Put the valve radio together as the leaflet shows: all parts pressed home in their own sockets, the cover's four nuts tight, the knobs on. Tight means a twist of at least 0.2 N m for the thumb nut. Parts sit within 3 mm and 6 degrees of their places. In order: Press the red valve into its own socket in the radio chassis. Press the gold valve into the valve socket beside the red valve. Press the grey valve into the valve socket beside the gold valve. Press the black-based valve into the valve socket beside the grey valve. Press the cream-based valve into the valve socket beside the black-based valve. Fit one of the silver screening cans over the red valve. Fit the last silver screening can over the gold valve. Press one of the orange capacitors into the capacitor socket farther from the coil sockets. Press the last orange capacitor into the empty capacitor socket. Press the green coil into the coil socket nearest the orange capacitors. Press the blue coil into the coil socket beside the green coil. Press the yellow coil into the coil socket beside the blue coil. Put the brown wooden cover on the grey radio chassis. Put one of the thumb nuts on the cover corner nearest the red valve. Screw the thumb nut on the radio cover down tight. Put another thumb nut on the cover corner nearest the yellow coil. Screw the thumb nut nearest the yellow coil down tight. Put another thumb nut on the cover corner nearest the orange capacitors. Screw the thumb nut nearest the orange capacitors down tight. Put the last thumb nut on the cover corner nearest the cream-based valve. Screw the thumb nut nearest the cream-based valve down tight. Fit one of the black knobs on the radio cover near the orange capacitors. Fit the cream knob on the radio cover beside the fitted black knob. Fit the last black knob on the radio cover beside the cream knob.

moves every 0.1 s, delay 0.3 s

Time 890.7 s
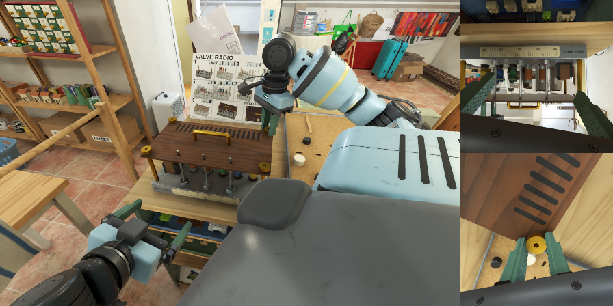C540 R529582373501600500458501591025e592560343 L465593309520545587408480532110e401561206 E445540

hold
R500500500500500500514
hold
hold
hold
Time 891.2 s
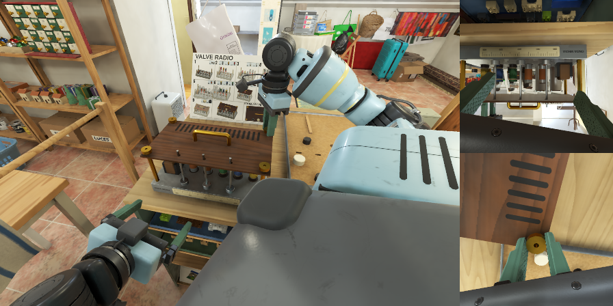C540 R529582373501600500479501598025e592560343 L465593309520545587408480532110e401561206 E445540

hold
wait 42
Re503493499
Re505489499
Re505489499
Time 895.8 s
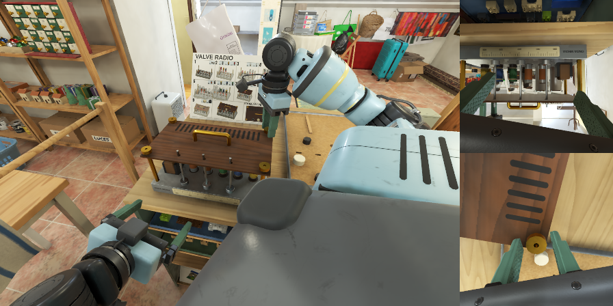C540 R529582373501600500479501598039e592560343 L465593309520545587408480532110e401561206 E445540

Re504492499
hold
Re503492499
hold
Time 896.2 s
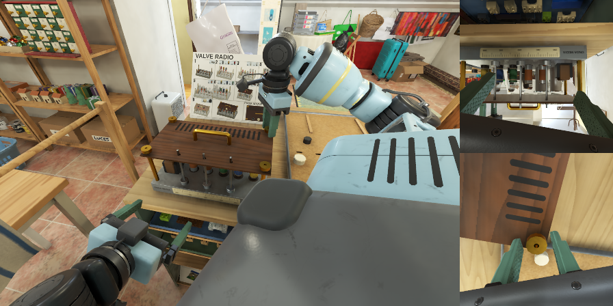C540 R529582372501600500479501598039e594556343 L465593309520545587408480532110e401560205 E445540

Re502492499
hold
Re502493499
hold
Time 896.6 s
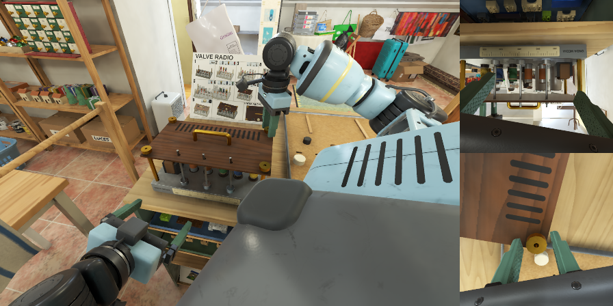C540 R529582372501600499479501598039e595553342 L465593309520545587408480532110e401560206 E445540

Re502493499
Le498503501
Re502494499
Le499502501
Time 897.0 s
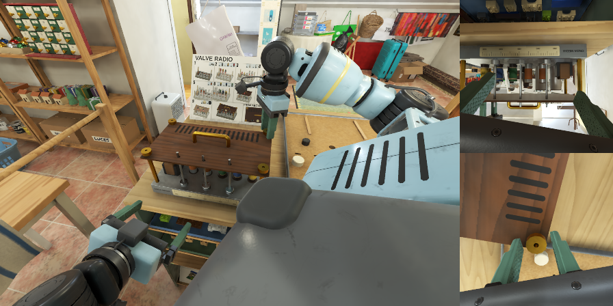C540 R533582371501600499479501598039e600550340 L469593308521545587408480533110e405559204 E445540

Re503489499
Le499505501
Re502489499
Le498505501
